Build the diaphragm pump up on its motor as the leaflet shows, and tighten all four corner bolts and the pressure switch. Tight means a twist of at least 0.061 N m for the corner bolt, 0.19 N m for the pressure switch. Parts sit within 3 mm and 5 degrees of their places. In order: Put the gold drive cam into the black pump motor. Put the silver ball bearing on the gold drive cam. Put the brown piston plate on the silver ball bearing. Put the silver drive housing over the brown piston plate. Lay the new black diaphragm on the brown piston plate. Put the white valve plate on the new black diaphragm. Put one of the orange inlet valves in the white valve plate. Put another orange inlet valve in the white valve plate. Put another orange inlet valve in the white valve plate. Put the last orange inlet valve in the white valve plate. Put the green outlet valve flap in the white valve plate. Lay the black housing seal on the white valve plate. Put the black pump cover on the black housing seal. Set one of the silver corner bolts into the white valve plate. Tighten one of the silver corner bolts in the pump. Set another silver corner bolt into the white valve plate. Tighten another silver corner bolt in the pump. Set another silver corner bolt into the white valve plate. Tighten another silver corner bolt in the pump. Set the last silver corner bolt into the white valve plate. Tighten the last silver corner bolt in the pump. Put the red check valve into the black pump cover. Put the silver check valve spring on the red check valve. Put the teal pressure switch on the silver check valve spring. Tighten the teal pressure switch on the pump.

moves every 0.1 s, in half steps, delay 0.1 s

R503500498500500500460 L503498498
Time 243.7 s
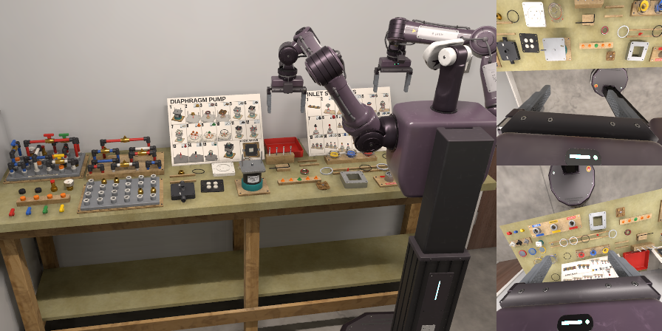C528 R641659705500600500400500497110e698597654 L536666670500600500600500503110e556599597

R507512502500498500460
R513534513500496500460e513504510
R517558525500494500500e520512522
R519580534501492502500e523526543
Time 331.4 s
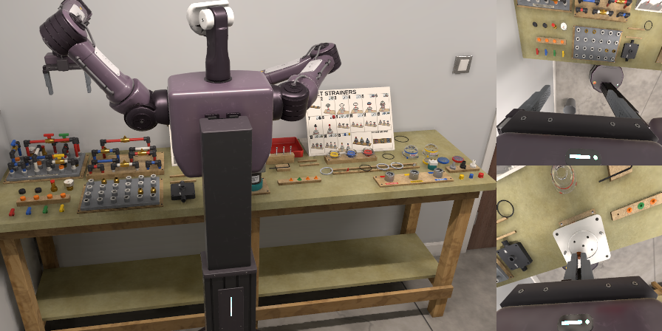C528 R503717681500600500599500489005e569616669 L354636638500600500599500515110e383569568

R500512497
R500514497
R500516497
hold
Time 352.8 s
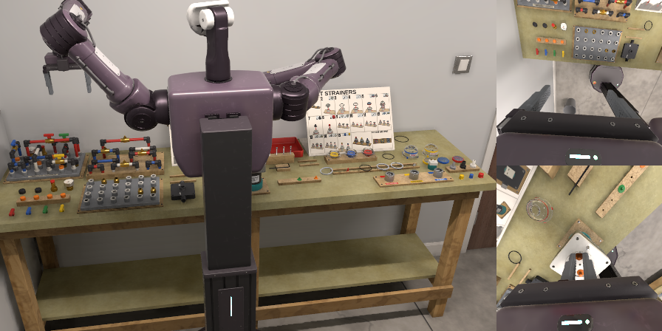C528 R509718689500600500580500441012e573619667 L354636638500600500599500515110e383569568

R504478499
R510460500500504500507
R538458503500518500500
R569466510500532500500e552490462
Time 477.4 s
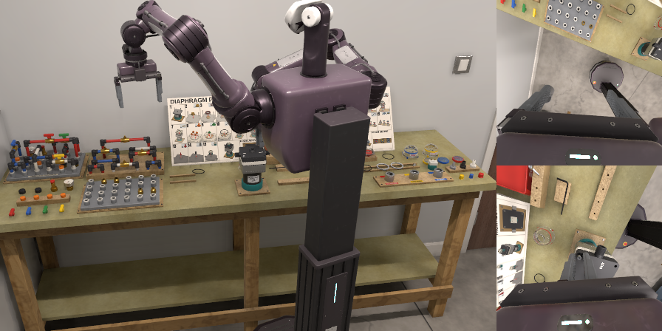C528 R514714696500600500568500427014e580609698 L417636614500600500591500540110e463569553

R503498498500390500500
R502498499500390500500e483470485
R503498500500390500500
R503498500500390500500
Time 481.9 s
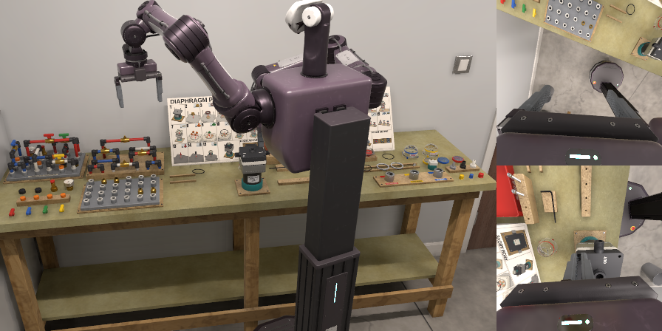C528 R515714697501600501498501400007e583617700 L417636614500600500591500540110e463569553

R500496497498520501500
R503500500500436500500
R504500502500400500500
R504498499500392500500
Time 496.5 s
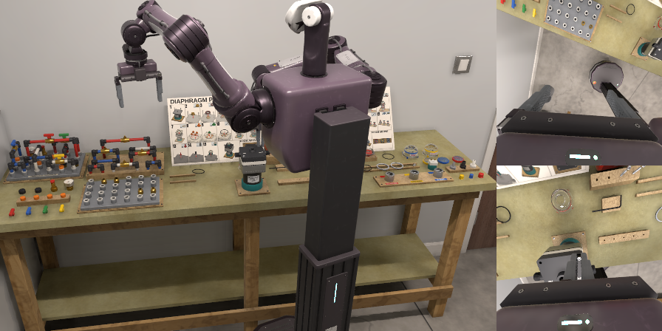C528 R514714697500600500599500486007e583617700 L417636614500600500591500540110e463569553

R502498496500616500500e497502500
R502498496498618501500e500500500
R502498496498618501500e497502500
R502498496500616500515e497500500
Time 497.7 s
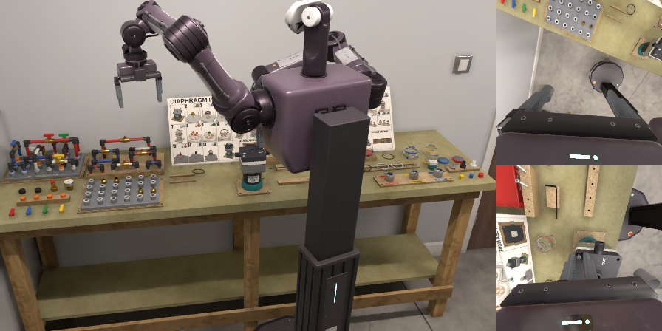C528 R514714697500600500551500414015e581611699 L417636614500600500591500540110e463569553

R504498499500392500500e489470489
R502498499500392500500
R502498499501392502500e483470485
R503500498501392502500
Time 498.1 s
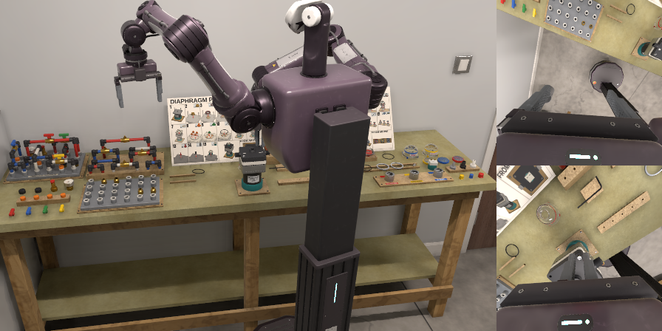C528 R514714696500600500598500480015e578605696 L417636614500600500591500540110e463569553

R503498500500392500500
R503498500500392500500
R503498500500392500500e495496497
R504500499500392500500e498506501
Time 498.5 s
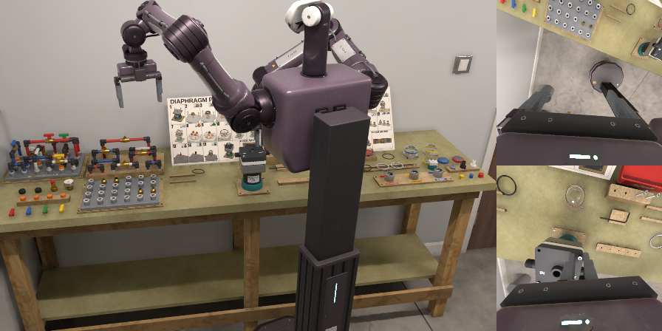C528 R514714697500600500581500559015e576600694 L417636614500600500591500540110e462569553

R504500499500392500500e498504501
R504498499500392500500e497502500
R502498499500392500500e498504501
R502498499500392500500e496500498
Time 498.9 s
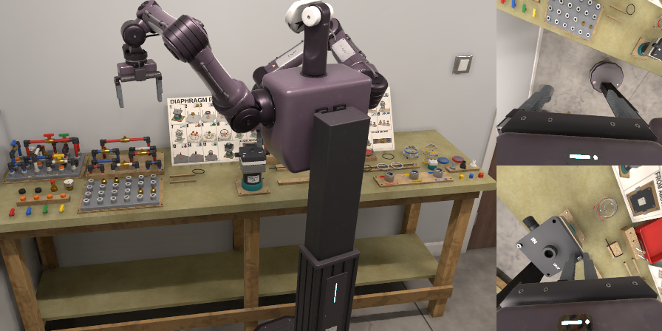C528 R514714697500600500511500599015e576601694 L417636614500600500591500540110e463569553

R502498499500392500500e496500498
R503500498500392500500e498504501
R504500499500392500500e497502500
R504498499500392500485e497502500
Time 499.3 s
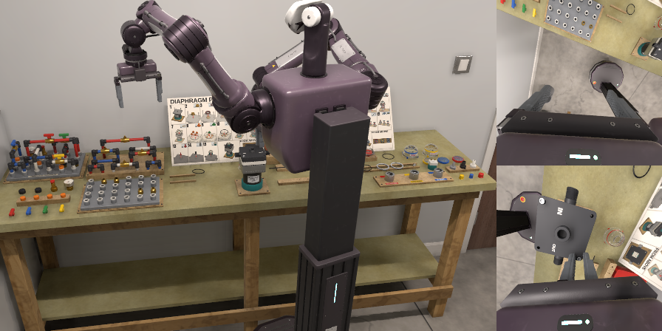C528 R514714696500600500434500575015e576601694 L417636614500600500591500540110e463569553

R503498498500392500500
R503500498500400500500
R503498498500438500500
hold
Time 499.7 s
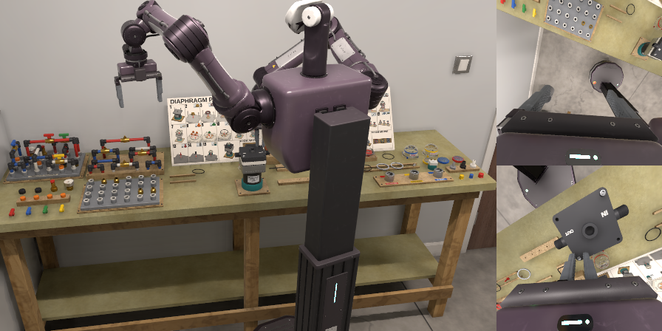C528 R514714696500600500400500510012e574598691 L417636614500600500591500540110e463569553

hold
hold
hold
hold
R502498499500550500500
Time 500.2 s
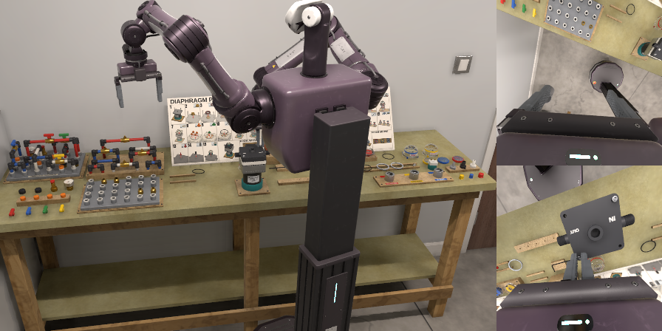C528 R515714696500600500400500506007e574597691 L417636614500600500591500540110e463569553

R503498498500600500500
R503498498500614503500
R503498498500616503500
R503498498498618501500
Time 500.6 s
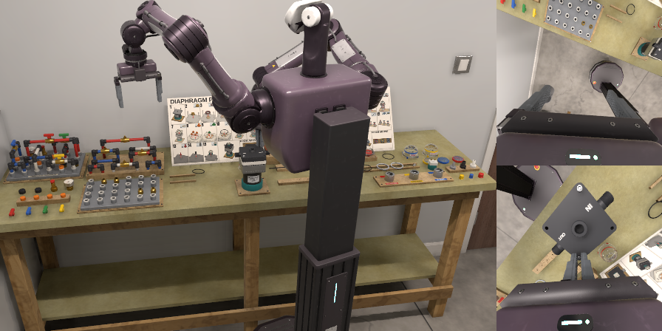C528 R514714696500600500428500569007e579604696 L417636614500600500591500540110e463569553

R503498498500618500500
R503498498500618500500
R503498498500616500500
R503498498498616501500
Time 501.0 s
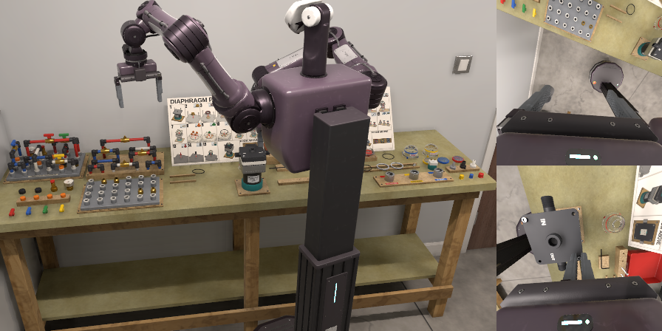C528 R514714697500600501510499599007e581612699 L417636614500600500591500540110e463569553

R502498496498616501500e506528508
R502498496500618500500
R503498498500618500500e500516503
R502498496500618500500e501506502
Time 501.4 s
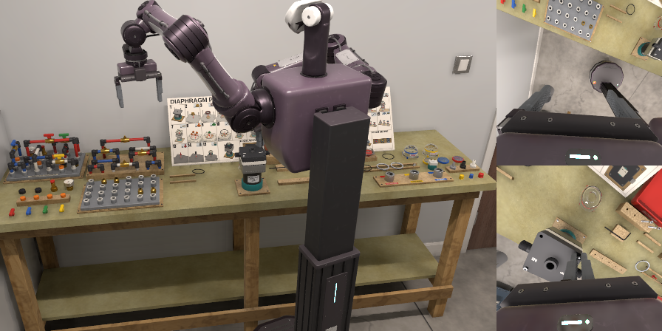C528 R514714697500600500584500554007e583617700 L417636614500600500591500540110e463569553

R502498496500616500500e496494498
R502498496498616501500
R502498496498616501500e497502500
R502498496500618500500e497500500
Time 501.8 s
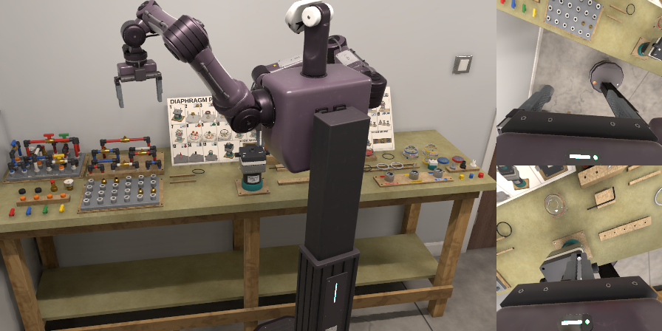C528 R514714697500600500595500468007e583617701 L417636614500600500591500540110e463569553

R500498497500618500500e493496498
R500498497500616500500e497502500
R500498497500616500514e497500500
R500498497500618503507e496496498
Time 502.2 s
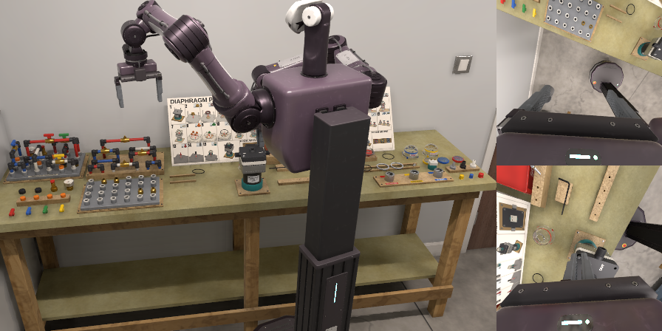C528 R515714697501600500534500406007e583617700 L417636614500600500591500540110e463569553

R500498497500606503500e496496498
R506498501499454498500e494506499
R506500501500410497500
hold
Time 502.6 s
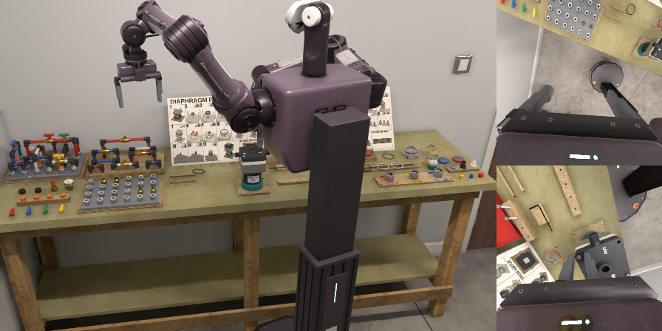C528 R514714697501600500510500401014e583617700 L417636614500600500591500540110e463569553

hold
R504498499
R504498499500500500486
hold
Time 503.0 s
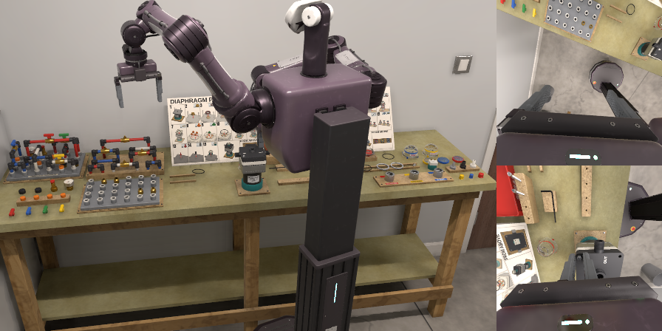C528 R515714697501600500522500402008e583617700 L417636614500600500591500540110e463569553

hold
hold
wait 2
R503498498501530502500
R503498498501558502500e496496498
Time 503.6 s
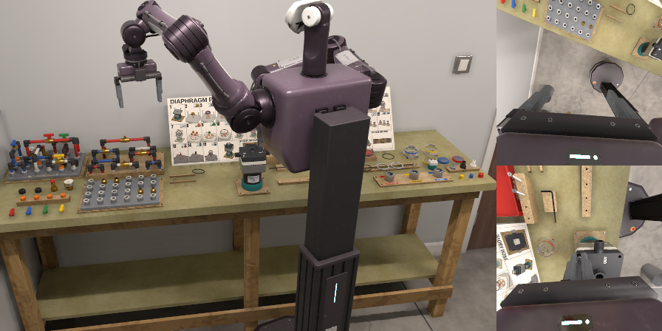C528 R515714697501600501513501401007e583618701 L417636614500600500591500540110e463569553

R503498498500568500500
R502500499500564500500e498508501
R502500499498540501500
hold
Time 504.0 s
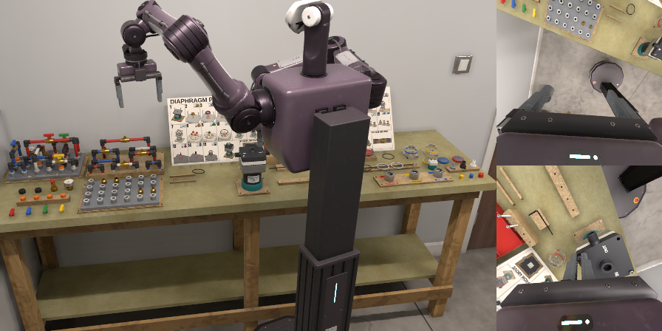C528 R514714697501600500470500404007e583618701 L417636614500600500591500540110e463569553

hold
R503500498500500500514
R503500498500500500509
hold
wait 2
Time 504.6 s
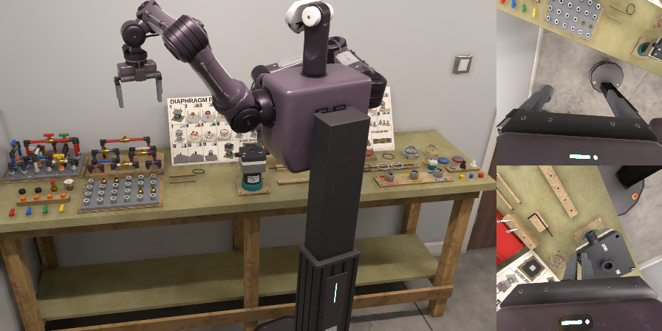C528 R515715697501600500469500405017e583618701 L417636614500600500591500540110e463569553

R503498500
R503494500
R503474500e499476496
R504452502501496502508e500450490
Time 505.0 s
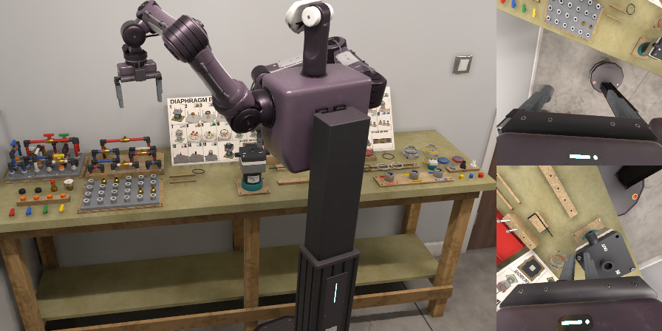C528 R515714697501600500470500405016e583616700 L417636614500600500591500540110e463569553

R513442513500486500500
R525444529500476500500
R535464551500460500500
R543490568500446500500
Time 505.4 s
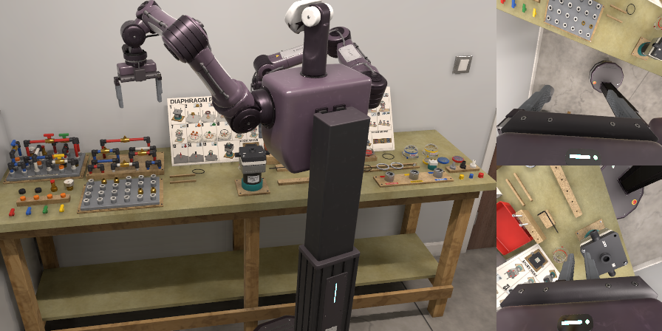C528 R518702701500600500484500401024e589607699 L417636614500600500591500540110e463569553

R547508575500440500500e528488501
R551516577500440500500e524488499
R549530576500440500500
R545546574501440502500
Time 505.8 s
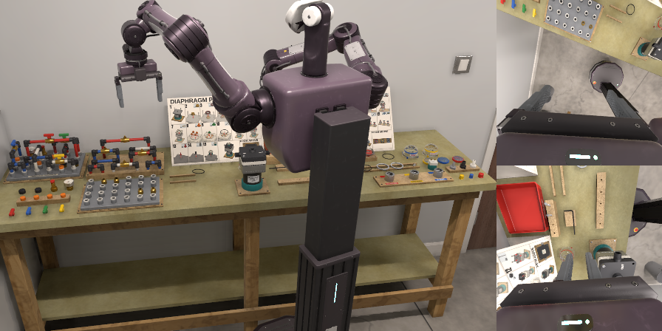C528 R528704719500600500528500404024e595606699 L417636614500600500591500540110e462569553

R544562569501442502500e510542513
R544570565501444502500e508562517
R543570561500448500500e504566515
R539564556500454500500e497556510
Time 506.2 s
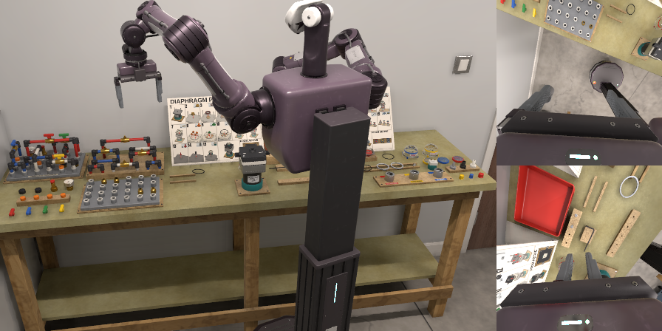C528 R537719734500600500566500425024e597617702 L417636614500600500591500541110e463569553

R526554536501468502500e497544505
R512540516503484500500e495538504
R508520504503494500500e500524503
hold
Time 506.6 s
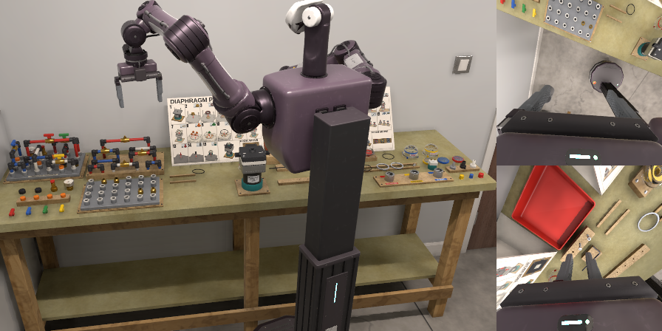C528 R542730741500600500580500440024e597624703 L417636614500600500591500540110e463569553

hold
R500500497500500500500
hold
hold
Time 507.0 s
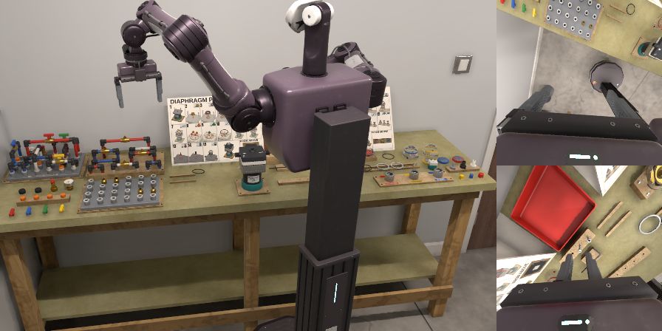C528 R542730741499600500580501441024e597624703 L417636614500600500591500540110e462569553

R504512499
R505526496
R505532496
R503530498500500500500
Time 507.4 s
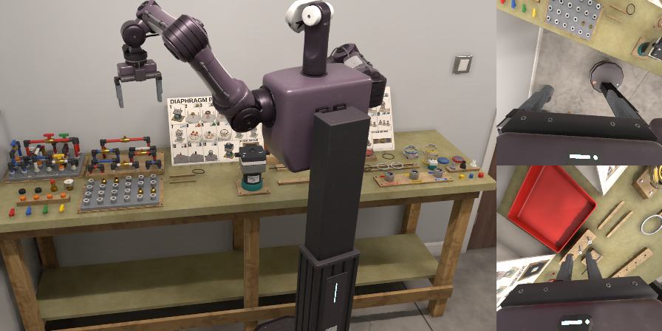C528 R542734740500600500580500441024e596627703 L417636614500600500591500540110e462569553

R503524498
R503514498
hold
R502500499500500500476
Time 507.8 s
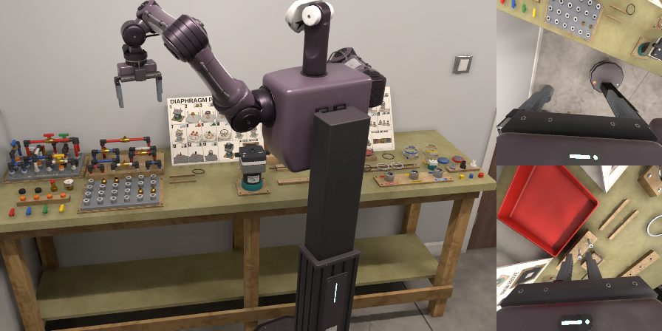C528 R542738740500600500580500441024e595630703 L417636614500600500591500540110e462569553

R502498499
hold
hold
hold
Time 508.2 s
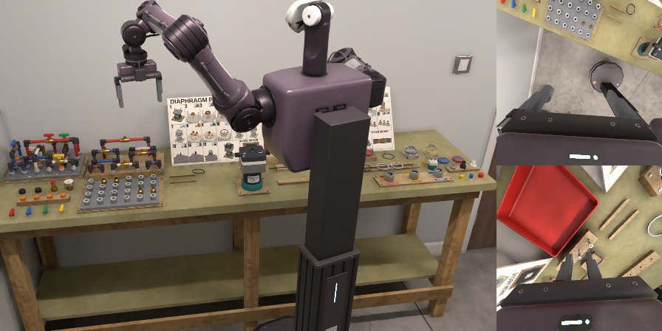C528 R542738740500600500580500441011e595630703 L417636614500600500591500540110e462569553

hold
R504494499
R502472499
R500446497
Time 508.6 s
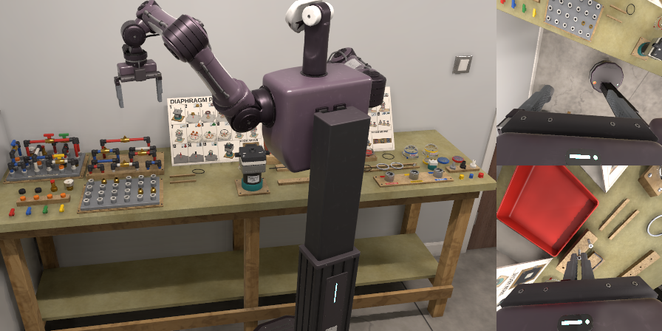C528 R542737740500600500580500441007e595628703 L417636614500600500591500540110e462569553

R501420494500496500500
R497402490500488500500
R485404478500470500500
R475416469500454500500e487444490
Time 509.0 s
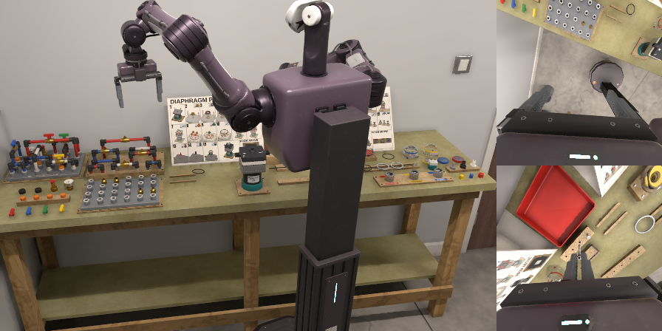C528 R541719739500600501584501447007e599617702 L417636614500600500591500540110e462569553

R467426462499444498500e477446487
R463430460499440498500e476450486
R463430460500438500500
R466432463500438500500
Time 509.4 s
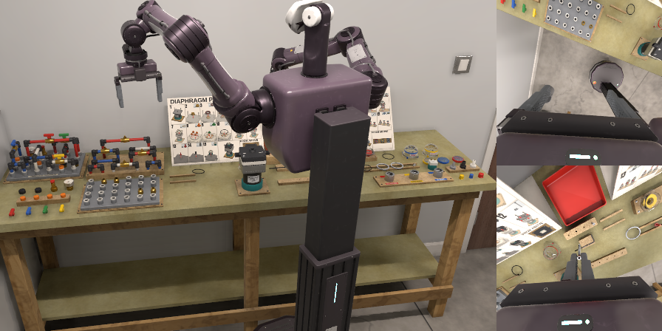C528 R533703731500600500599500487007e596605699 L417636614500600500591500540110e463569553

R466432460500438500500
R467430458500440500500
R464432457498440501500
R464438457498438501500
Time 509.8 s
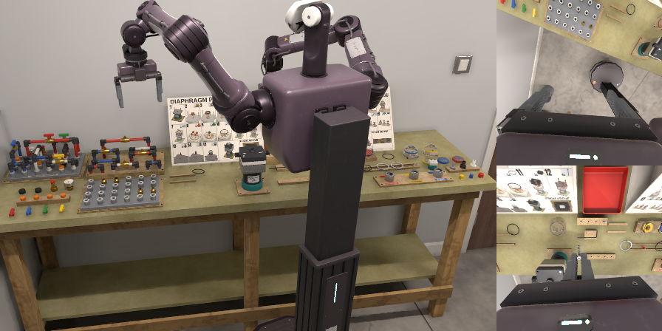C528 R524687722500600501594500534007e591595695 L417636614500600500591500540110e463569553

R463450460500438500500e465460472
R465462462500438500500
R466476463500440500500
R466488463500440500500
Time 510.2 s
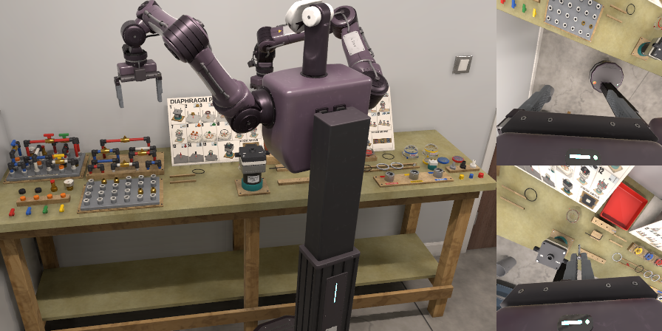C528 R516678714500600500567500574007e585588689 L417636614500600500591500540110e463569553

R465496462500438500500
R463498460498438501500
R466498460498440501500
R465498462501440502500
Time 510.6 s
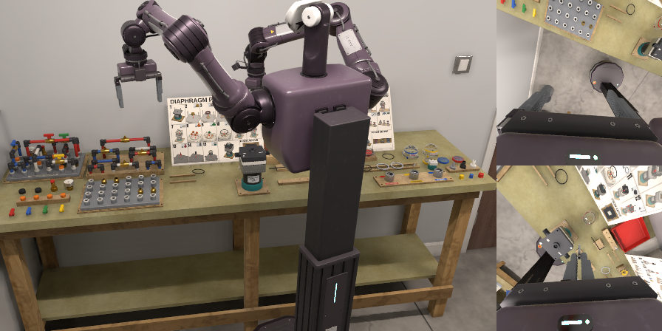C528 R507677706500600500526500597007e578585685 L417636614500600500591500540110e463569553

R466498460501438502500
R467500462500440500500
R470514468500446500500
R473532473498454501500
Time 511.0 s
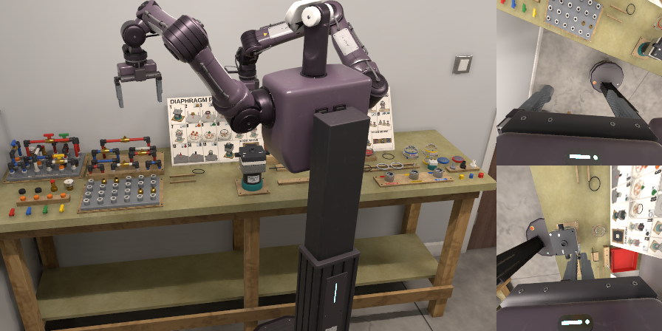C528 R499677698500600500480500598007e570584680 L417636614500600500591500540110e463569553

R484554480498470501500
R494568489501484502500
R501566494
R502550496500498500500
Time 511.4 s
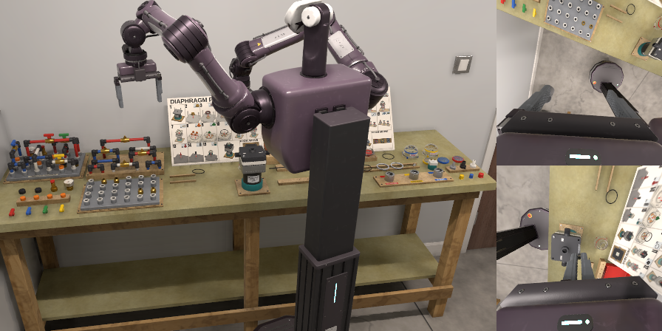C528 R495690694500600500460500592007e565590682 L417636614500600500591500540110e463569553

R503526498
hold
hold
hold
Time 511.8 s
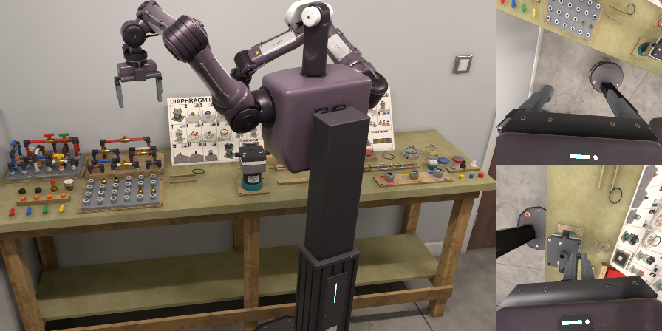C528 R495695694500600500460500592007e564592683 L417636614500600500591500540110e463569553

hold
hold
hold
R504500499
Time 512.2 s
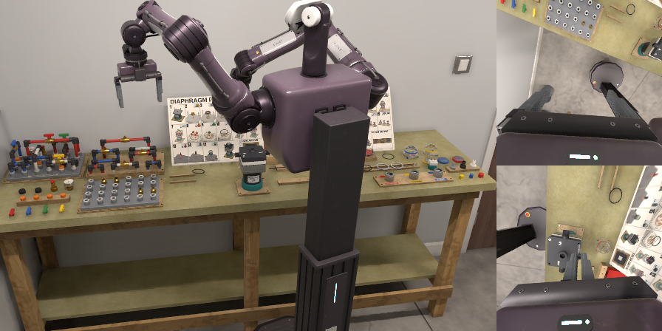C528 R495695694500600500460500592007e564592683 L417636614500600500591500540110e463569553

R504498499
R504498499
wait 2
R503502498
R505506496
R505508496
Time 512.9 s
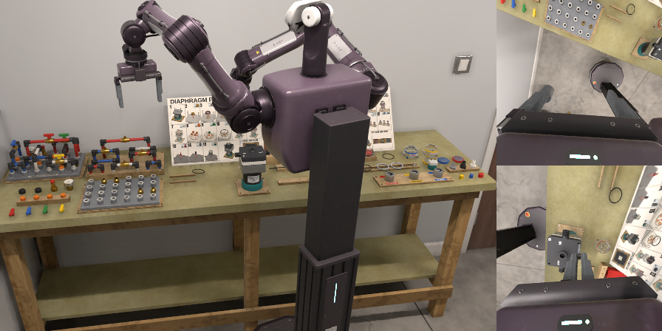C528 R495696694500600500460500592007e564592683 L417636614500600500591500540110e463569553

R502510496
R502510496
R503510498
R503510500
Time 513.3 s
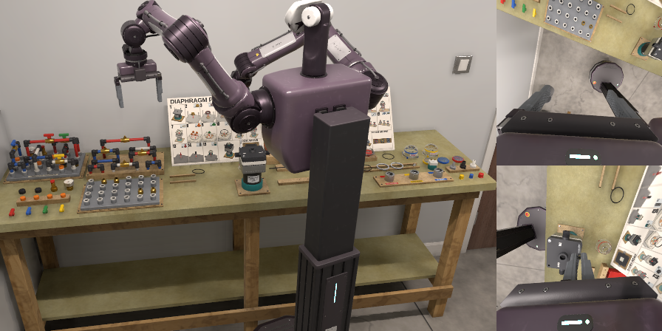C528 R495698693500600500460500592007e563593683 L417636614500600500591500540110e463569553

R503510500
R503510498
R502510496
R503510498
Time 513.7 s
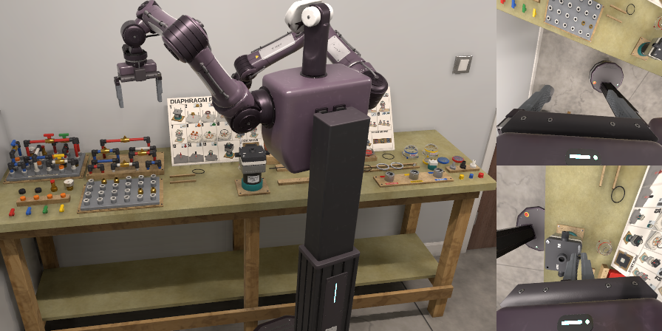C528 R495701693500600500460500592007e563595684 L417636614500600500591500540110e463569553

R502508499
R502508499
R503510500
R504510499
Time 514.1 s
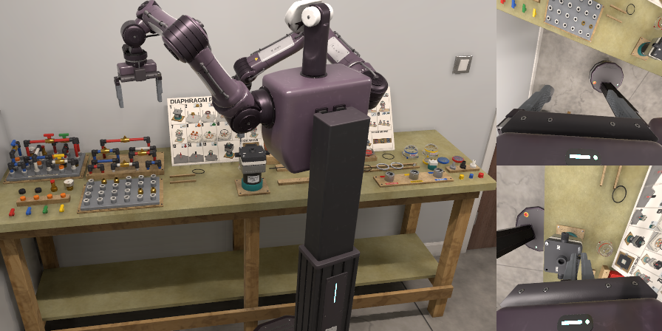C528 R495703693500600500460500592007e562596684 L417636614500600500591500540110e463569553

R504510499
R504510499
R503508500
R503510500e492504496
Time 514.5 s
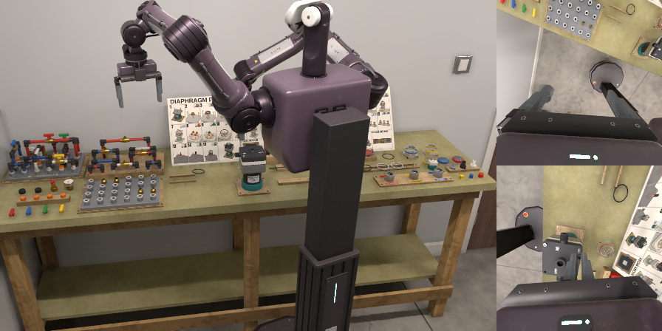C528 R495706694500600500460500592007e561598685 L417636614500600500591500540110e463569553

R503510498
R503510498
R503510498
R504510499
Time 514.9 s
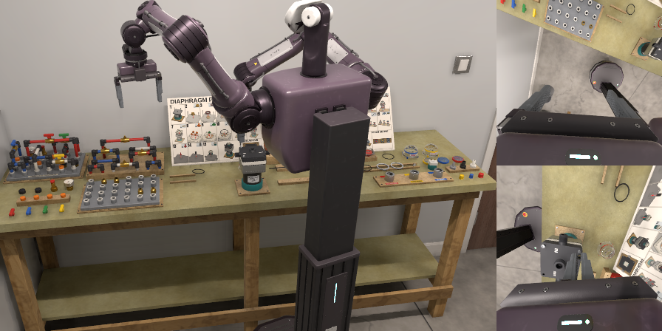C528 R495708694500600500460500592007e560599685 L417636614500600500591500540110e463569553

R504510499
R504510499e499518508
R502508499e499524511
R502508499
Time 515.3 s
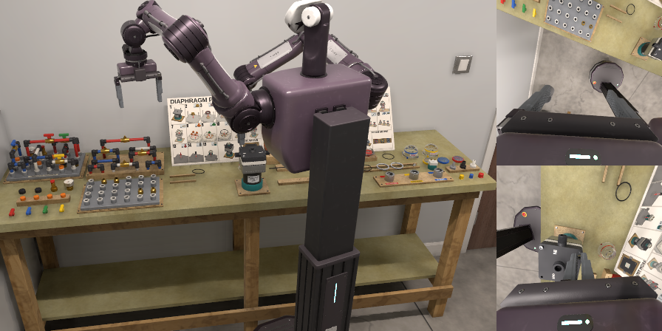C528 R495711694500600500460500592007e561602686 L417636614500600500591500540110e463569553

R504508499
R504510499
R504510499
R504508499
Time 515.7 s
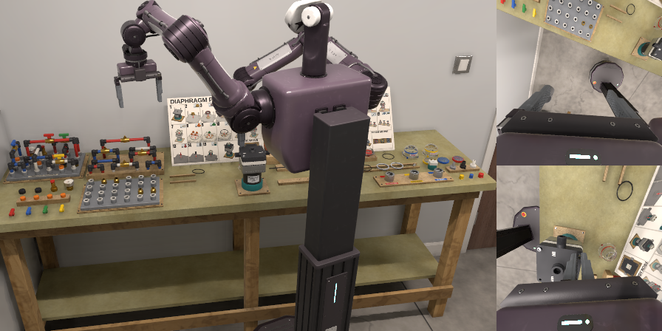C528 R495713694500600500460500592007e560603687 L417636614500600500591500540110e463569553

hold
hold
R503502498500550500500
R503502498500600500500
